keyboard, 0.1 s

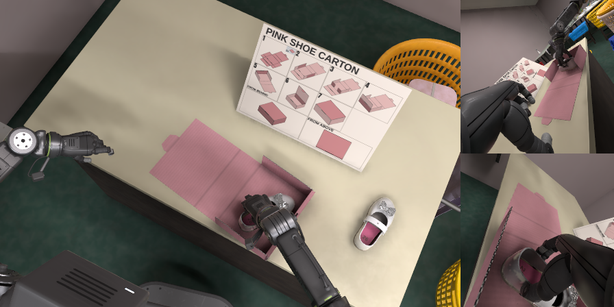R 66 1236 289, 4 100 -6, -47 8 88, 46, tips 13 9 105, 20 67 105, 5 68 105, -8 34 52, -17 33 47. L -340 1130 422, 37 93 6, -92 37 -13, 36, tips 13 -6 94, 13 -72 95, 5 -37 62, -8 -34 56, -18 -33 50. Base. Camera 1281, 0 93 36, 100 0 0

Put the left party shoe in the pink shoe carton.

R> d5 s2 q4 x15 thumb -1 0 0 little -1 0 -2
